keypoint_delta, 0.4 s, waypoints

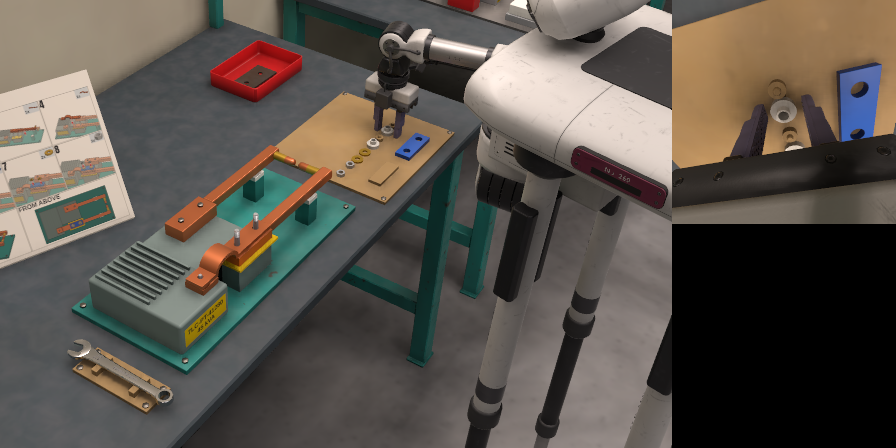R 171 1174 1783, 0 100 0, 84 0 -54, 40. Base. Camera 2044, 3 63 77, 100 -5 0

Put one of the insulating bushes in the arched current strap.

R500501500534500479466500521 B500500500
